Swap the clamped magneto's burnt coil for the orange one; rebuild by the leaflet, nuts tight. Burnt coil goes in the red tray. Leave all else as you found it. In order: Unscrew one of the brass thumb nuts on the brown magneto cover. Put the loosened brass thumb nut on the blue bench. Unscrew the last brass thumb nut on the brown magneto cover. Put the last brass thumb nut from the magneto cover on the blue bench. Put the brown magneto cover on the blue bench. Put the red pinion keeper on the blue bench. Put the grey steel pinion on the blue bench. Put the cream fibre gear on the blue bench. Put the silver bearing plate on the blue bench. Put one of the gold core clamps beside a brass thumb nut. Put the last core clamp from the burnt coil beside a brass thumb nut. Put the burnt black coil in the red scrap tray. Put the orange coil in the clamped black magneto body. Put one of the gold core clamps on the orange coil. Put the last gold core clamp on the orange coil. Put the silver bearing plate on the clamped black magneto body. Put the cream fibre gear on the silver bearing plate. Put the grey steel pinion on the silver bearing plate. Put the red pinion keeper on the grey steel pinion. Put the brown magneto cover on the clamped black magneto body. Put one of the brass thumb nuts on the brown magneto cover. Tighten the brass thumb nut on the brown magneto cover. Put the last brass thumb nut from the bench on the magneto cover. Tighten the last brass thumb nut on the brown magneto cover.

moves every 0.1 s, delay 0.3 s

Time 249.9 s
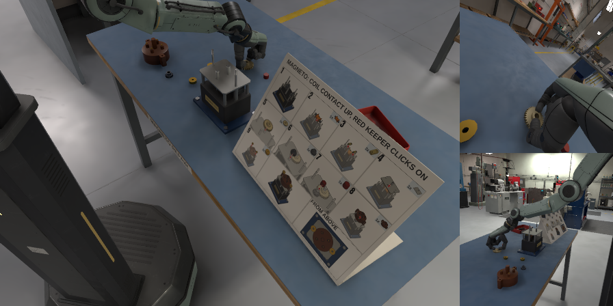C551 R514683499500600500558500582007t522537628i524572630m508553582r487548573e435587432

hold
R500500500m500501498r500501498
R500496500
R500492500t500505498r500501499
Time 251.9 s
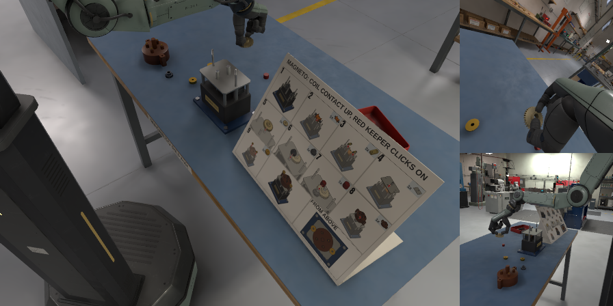C551 R513655493500600499547501588007t522537628i524572630m508554576r486551568e427592426

R487481454498491502500
R486488453498492502500
R487493453498492502500
R488497457498493502500
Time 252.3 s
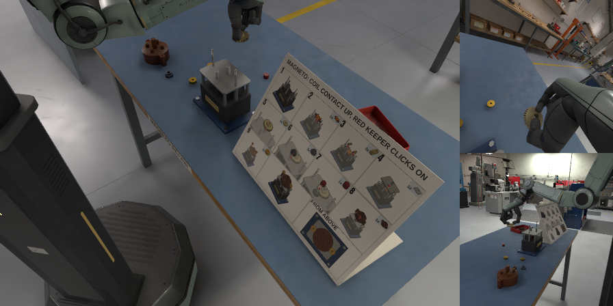C551 R508641476500600497533503594007t522537628i524572630m508554576r486551568e423595419

R490499463498495502500
R492504471499496501500
R494508479499496501500
R496510487498497501500
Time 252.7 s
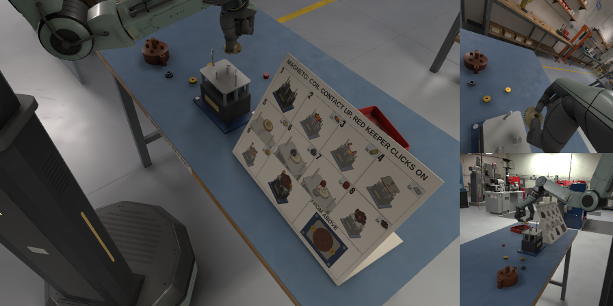C551 R502639456500600495523505597007t522537628i524572630m508554576r486551568e418597412

R499509495
R500506499
hold
R500501500
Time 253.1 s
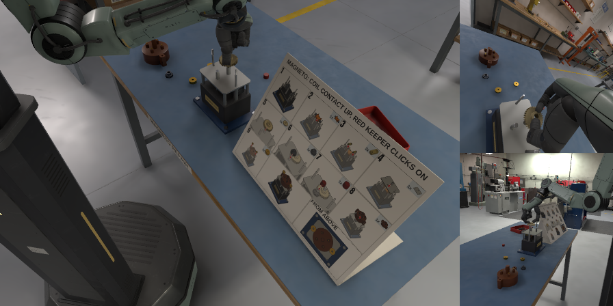C551 R499642448499600494518506598007t522537628i524572630m508554576r486551568e416597410

hold
hold
hold
hold
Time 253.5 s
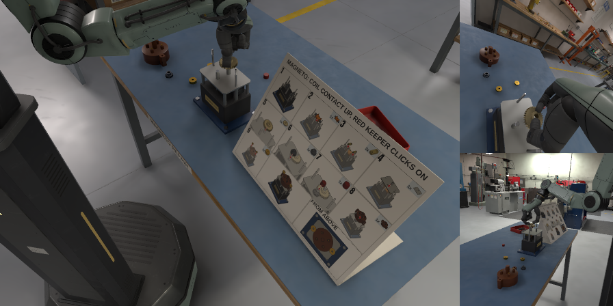C551 R500643448499600493518507598007t522537628i524572630m508554576r486551568e416597410

hold
R499502500499500500500
R499504500
R500505501499500500500
R500505501
R500505500
R500505500
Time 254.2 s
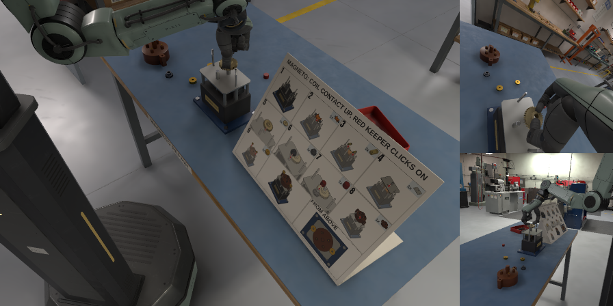C551 R499644448499600492518508598007t522537628i524572630m508554576r486551568e416597410

R500503500
hold
hold
R500506500
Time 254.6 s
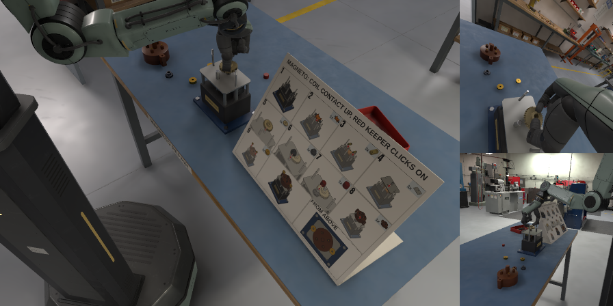C551 R500646448499600492518508598007t522537628i524572630m508554576r486551568e415597410

R500512500
R500511501
R502507502
hold
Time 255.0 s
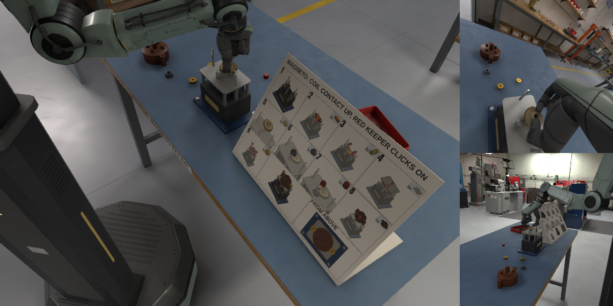C551 R500647448499600492518508598007t522537628i524572630m508554576r486551568e415598410

R501501501
hold
Rt501507498i501495498
hold
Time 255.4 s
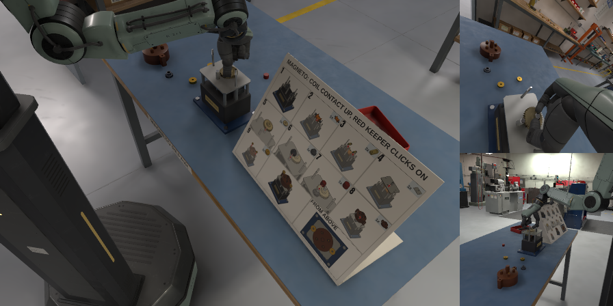C551 R500651448499600492518508598006t522537629i524571630m508554576r486551568e415597410

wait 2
Rt500503499i500498499
Rt500500499i500499500
Rt500499500i500501500
Rt500499500
Rt500499500i500502500
Rt500498500i500502500
Rt500494501i499505500m500500501r500500501
Rt500491501i498510501m500499506r500498506
Rt500494500m500500507r500499506
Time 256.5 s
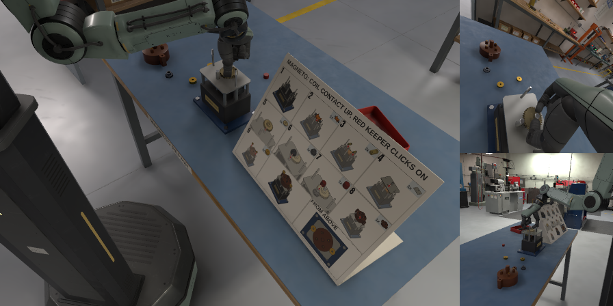C551 R500651448499600492518508598008t522536629i525571630m508554576r486551568e415597410

Rt500500499m500500507r500499507
Rm500500507r500499506
Ri500501500m500499506r500499505
Rt500501500r500499503
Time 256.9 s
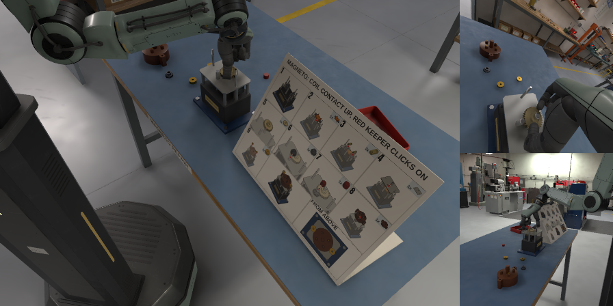C551 R500651448499600492518508598020t522528629i523581630m508553582r486550573e415598410

hold
R500495500
R500487500
R500482500
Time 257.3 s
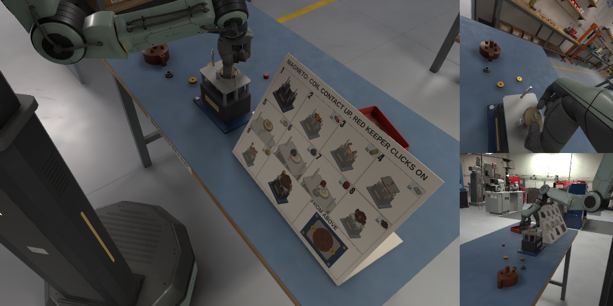C551 R500651448499600492518508598018t522530628i523582631m508552589r487548579e415598410

R500480500500501500500
R493482505500506500500
R481487514501512500500
R469494522501515500500
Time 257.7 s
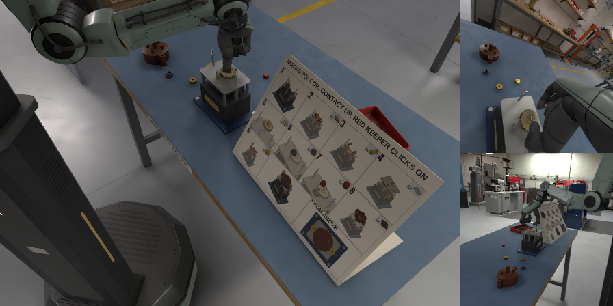C551 R500645448499600492518508598018t522530628i523582631m508552589r487548579e416597410

R461499527501516499500
R459502529501516499500
R460504529501517499500
R462507527501518499500
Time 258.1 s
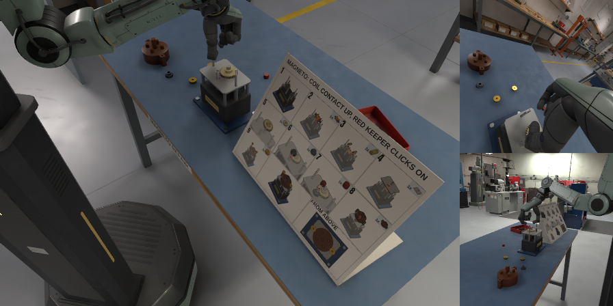C551 R490640456498600493536507593018t522530628i523582631m508552589r487548579e406599410

R464509525502517499500
R468510523502517499500
R471512521502517499500
R474514519502517499500
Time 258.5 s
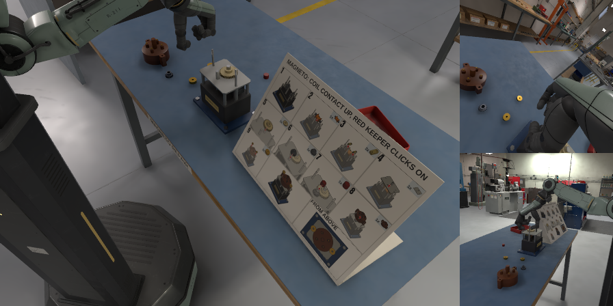C551 R473643468498600494560506580018t522530628i523582631m508552589r487548579e387601405

R477516516501517499500
R479518515501517500500
R481521514502517500500
R484523511502517499500
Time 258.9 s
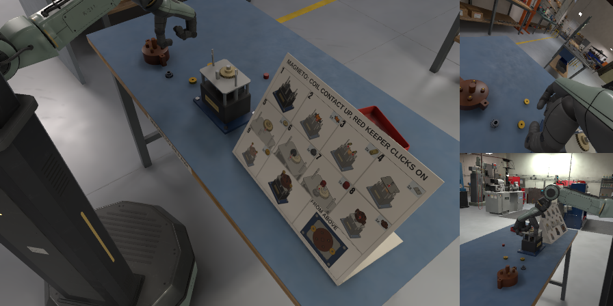C551 R460648477499600496579503561018t522530628i523582631m508552589r487548579e380600397

R486525509501518499500
R489527508501518500500
R492528506501517500500
R495527503501515499500
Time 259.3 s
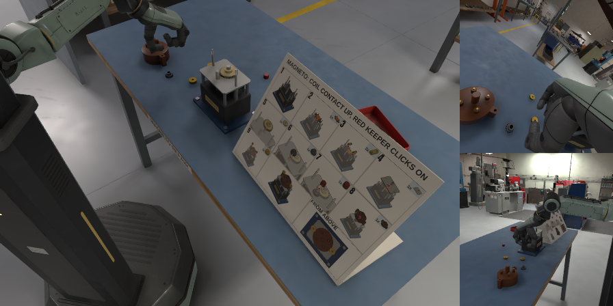C551 R452658483500600498592501538018t522530628i523582631m508552589r487548579e383599394

R497524502501512499500
R499519501501508500500
R500512500500504500500
R500506500500501500500
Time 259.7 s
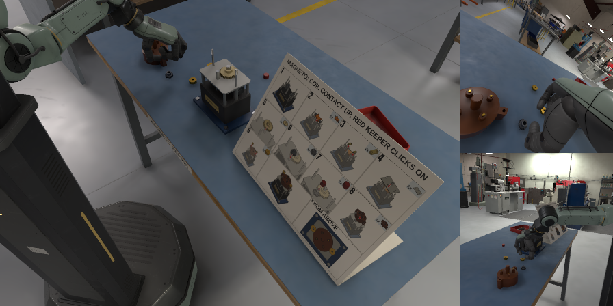C551 R449670485501600500599499514018t522530628i523582631m508552589r487548579e387600397

R500503500
hold
hold
hold
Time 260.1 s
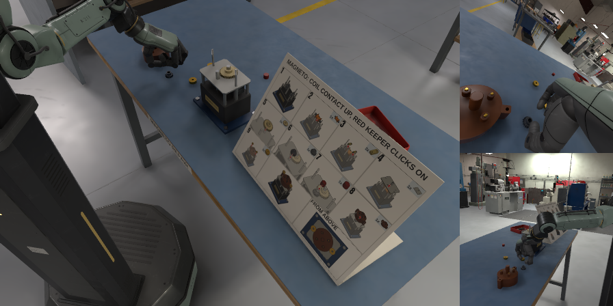C551 R449675486501600500600499508018t522530628i523582631m508552589r487548579e388600400

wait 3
R499512500t500498500i500502500
R499522500
R499523500
R500518500
R500510500
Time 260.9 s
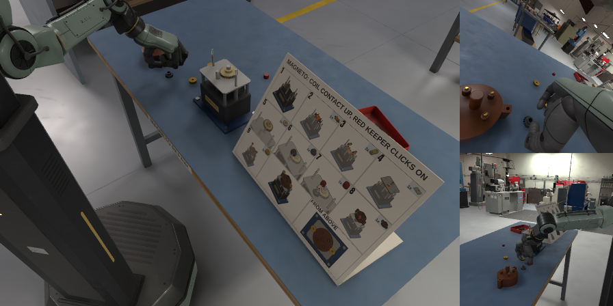C551 R449676486501600500600499509018t522530628i523582631m508552589r487548579e388600401

hold
hold
hold
R500501500
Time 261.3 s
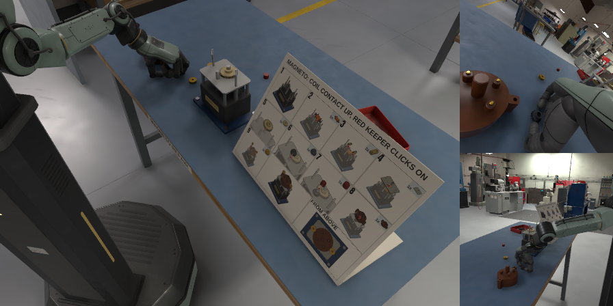C551 R449685486501600500600499509020t522528628i523584630m508552589r487548579e389600403

hold
Ri499500500
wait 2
Rt500503500i500497500
Rt500505500i500496500
Ri500496500
Ri500496501
Ri500496501
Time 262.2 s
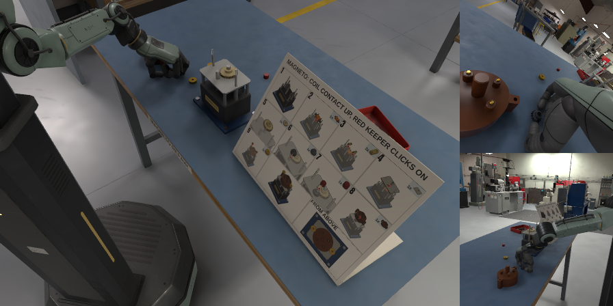C551 R449685485501600500600499509020t522529628i523583630m508552589r487548579e389600402

Rt500502500i500496501
Rt500503500i500495500
Rt501500500i500499500
Rt500500499i500498499
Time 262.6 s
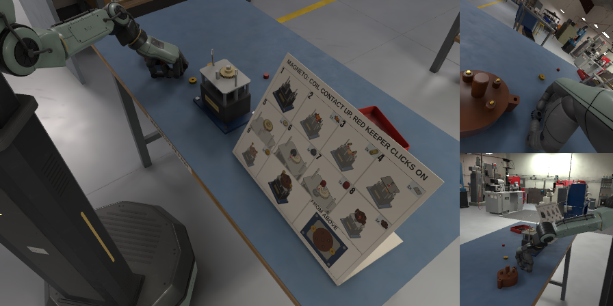C551 R449685485501600500600499509013t522533629i523579630m508552589r487548579e389600402

Rt501503498i501496498m500500497r500500497
Rt500505498i501495498m500500496r500500496
Rm500500496
Rt500505499i501494498m500500496r500500497
Rm500500496r500500497
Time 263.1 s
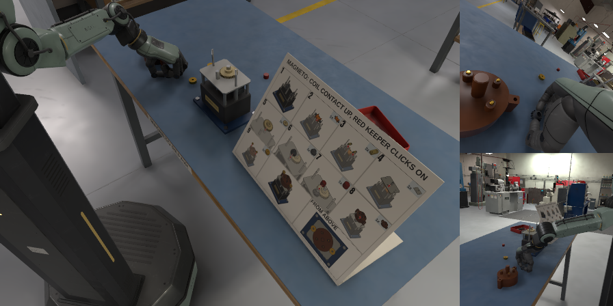C551 R449685485501600500600499509010t522534628i524576630m508552588r487548579e389600402

Rm500500496r500500497
Rm500500496r500501497
hold
Rm500500497r500501497
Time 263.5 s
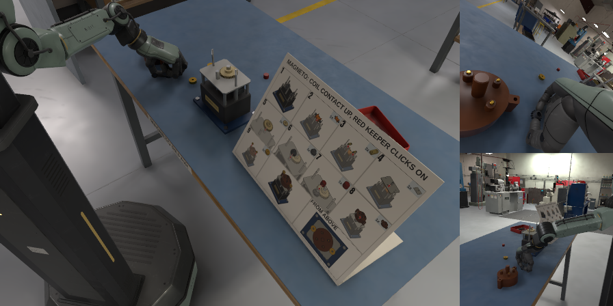C551 R449685485501600500600499509009t522535628i524575630m508552583r487548574e389600402

hold
R500498500m500501498r500501497
R500494500
R500490500
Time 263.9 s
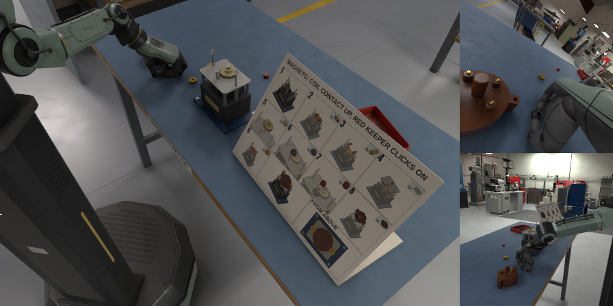C551 R449685485501600500600499509009t522536628i524575630m508552579r487549571e389600402

R500486501m500501499r500501499
R500488500
R500494500
hold
